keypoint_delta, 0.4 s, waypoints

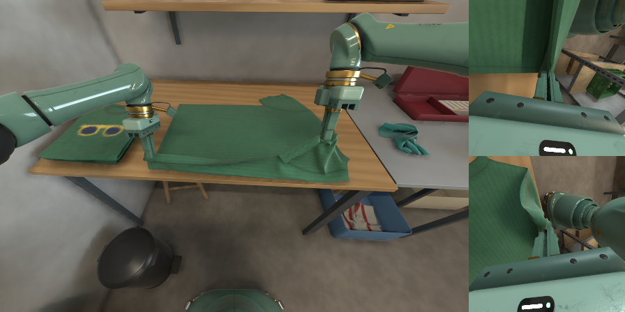R 248 292 320, -2 91 -42, -4 -42 -91, 4. L -271 388 334, -2 91 -42, -4 -42 -91, 3. Base. Head 0 50. Camera 456, 0 77 64, 100 0 0

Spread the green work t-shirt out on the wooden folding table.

R500500498500501503500498495 L501501498500498495500501503 B501500501
